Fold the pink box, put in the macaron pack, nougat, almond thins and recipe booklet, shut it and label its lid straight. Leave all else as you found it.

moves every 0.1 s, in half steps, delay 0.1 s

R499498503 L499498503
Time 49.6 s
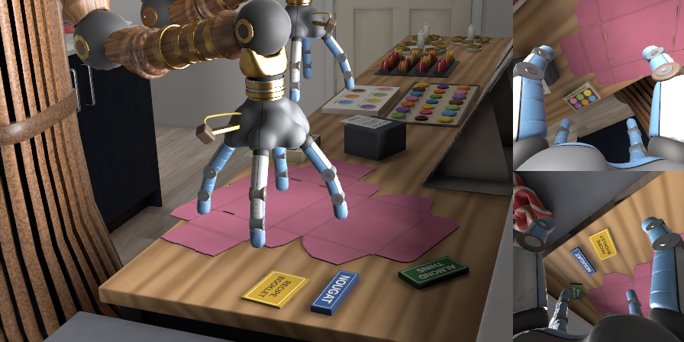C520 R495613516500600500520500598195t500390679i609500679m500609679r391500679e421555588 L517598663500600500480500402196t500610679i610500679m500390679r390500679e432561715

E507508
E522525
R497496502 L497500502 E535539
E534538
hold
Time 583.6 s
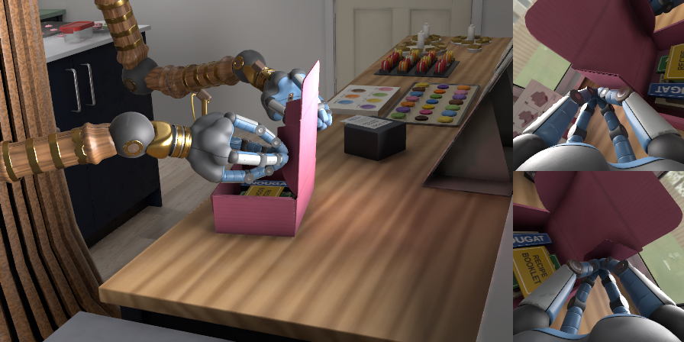C520 R499614581591528530531501405000t500494679i509502680m499510681r490501679e331598549 L524613635554528420417500444002t500509679i507498680m500488682r493498680e408609758

R488504504500500497500 L487502502
R489504505 L486504505499500498500e506490523
R491504504500500497500 L486502505496500498500
R489506505 L486502505e508486526
R489506505 L491502504499500498500
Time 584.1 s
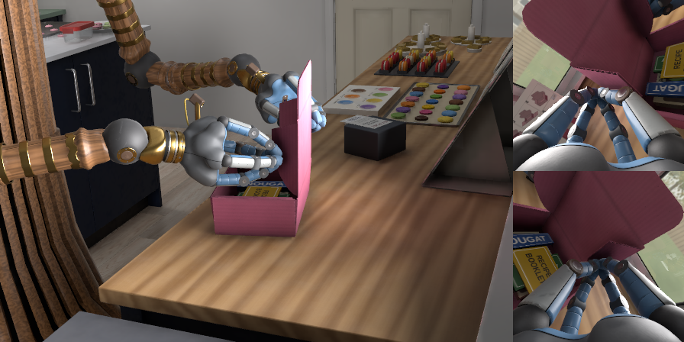C520 R496615581592525530531500405000t500494679i509502680m499510681r490501679e328597548 L521614636554525420417500444002t500509679i507498680m500488682r493498680e409606765

R491504504500500497500 L490502502499500498500e510490518
R492502506 L490502502499500498500
R493500505 L492500503e510490515
hold
R498500501
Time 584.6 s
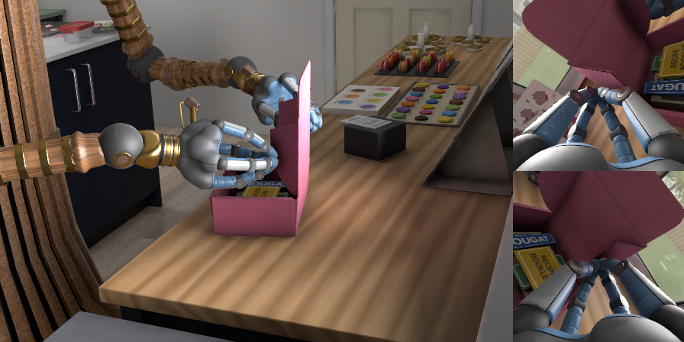C520 R494616582592524530531500405000t500494679i509502680m499510681r490501679e326597548 L519614637554524420417501444002t500509679i507499680m500488682r493498680e411603770

R498500501500498500500
hold
hold
L497498507498502504500
L499498513494506509500e539470538
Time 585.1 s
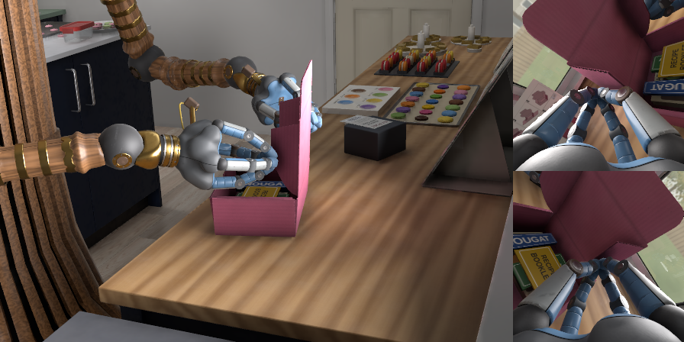C520 R494616582592524531532500405000t500494679i509502680m499510681r490501679e326596547 L519614637554524419417500444002t500509679i507499680m500488682r493498680e412603771

L503496522493508515500
R500498500 L505496528493510517500
R496496488504496502500 L503496529491512519500
R493494473509492506500 L504496527491512521500e598400573
R492492464510490508500e521422405 L504496519491510519500e590406554
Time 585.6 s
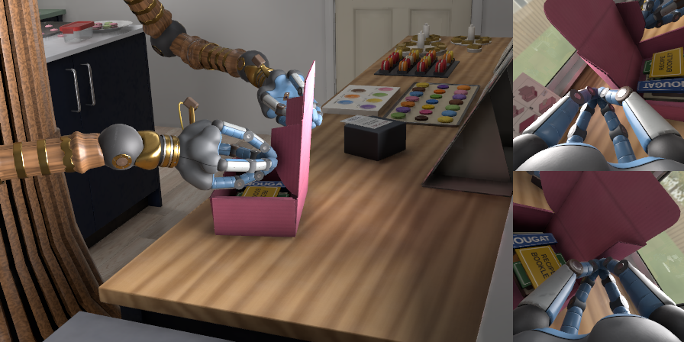C520 R494616580591525533534503406000t500494679i509502680m499510681r490501679e327593543 L520614643542526413414483453002t500509679i507499680m500488682r493499680e427589786

R493492466507490507500e519430423 L504496512493508515500e567428533
R493492469507490507500e514452451 L502498510496506512500e524476510
R493490466510490508500e507486485 L500496510495506513500e487516492
R492488461515484511500 L498492514491510519500
R494488460519480513500 L499492516489512520500
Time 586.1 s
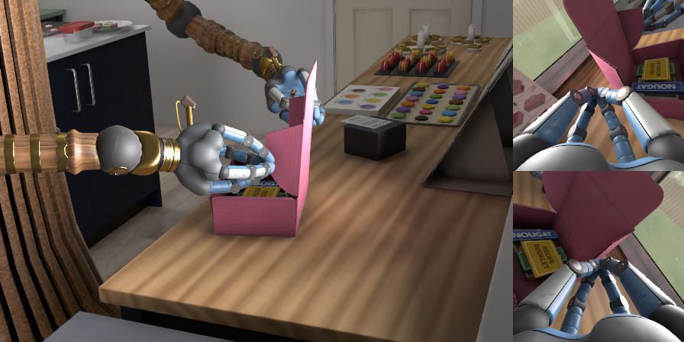C520 R492614570585528545542515410000t500493679i509502680m499510681r490501679e330579527 L520614646532526409415466460002t500509679i507499680m500488682r493499680e438577794

R498490462520478515500 L498496514491512521500
R500492466520478515500 L498496511490514524500
R503490469520480515500 L499496513489514522500
R504492475519480516500 L498496514489512522500
R509492481519478516500 L495496513489512522500
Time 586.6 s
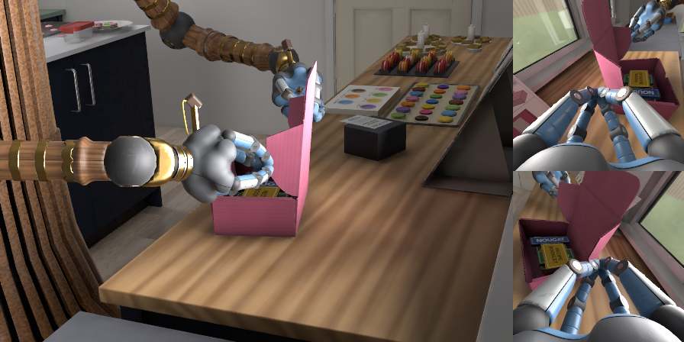C520 R492612561570529566555538426000t500493679i509502680m499510681r490501679e338579526 L520612650515522404420445475002t500509679i507499680m500488682r493499680e433584789

R511496485520478515500 L495496511491512521500
R514500488520480515500 L496496508492512520500
R516500489519480516500 L495496506491510519500e511510480
R521500488519480516500 L495498503493508515500
R524500488518480515500 L497500502497504510500
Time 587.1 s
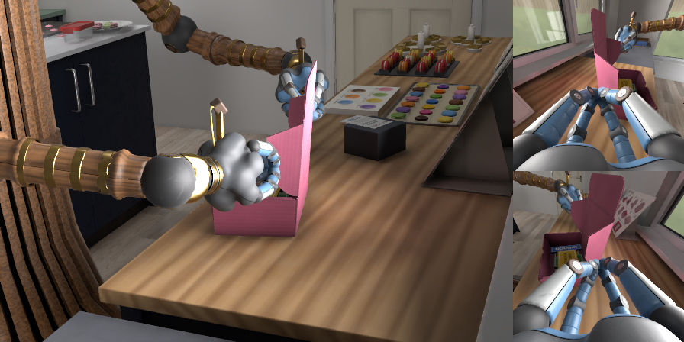C520 R495611557550523583560560447000t500493679i509502680m499510681r490501679e358573522 L518611652502515401431429488002t500509679i507499680m500488682r493499680e435586785

R526500492516480513500 L497500502498502504500
R523498494515484511500
R519498496512488511500 L498498501
R513498498507492507500
hold
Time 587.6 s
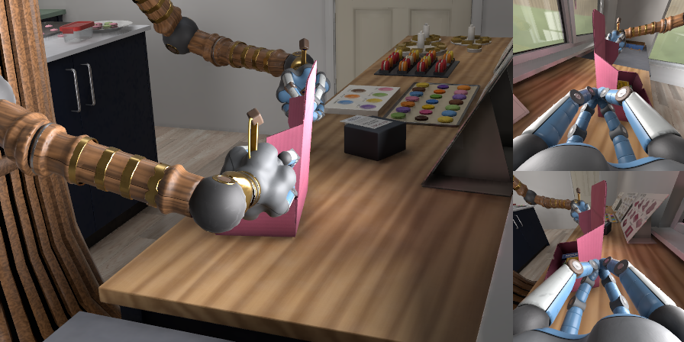C520 R501611555534515593560573467000t500493679i509502680m499510681r490501679e383567525 L518611652500514401433427490002t500509679i507499680m500488682r493499680e435587784

hold
hold
hold
R498500501
L500500500
hold
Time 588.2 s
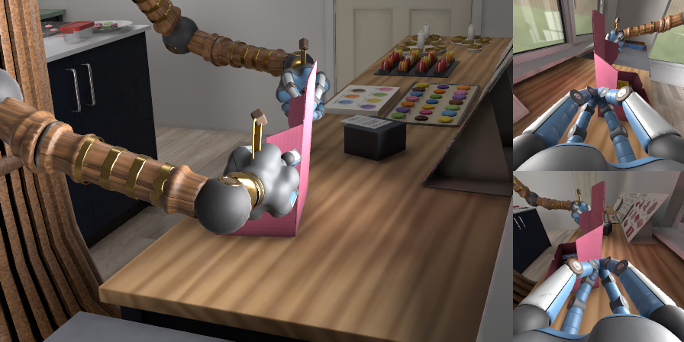C520 R502611555533515593559573467000t500493679i509502680m499510681r490501679e386566526 L518611652500514401433427490002t500509679i507499680m500488682r493499680e435587784

hold
R503498500501498502500m501453459 L503498500501502502500m500550457
R508500501501496502500t500520484i465498471m501465472r533499473e543496519 L509500499501504502500t500480484i468501473m500538469r532501473
R516500501500494503500t500491498i498498492m501500494r501499492 L514502495501506504500t500508498i502501495m500503492r500501492
R518502505501492504500t500472501i527498500m501529498r472499500e568488531 L516502491501506504500t500527500i531501499m500473497r470501500
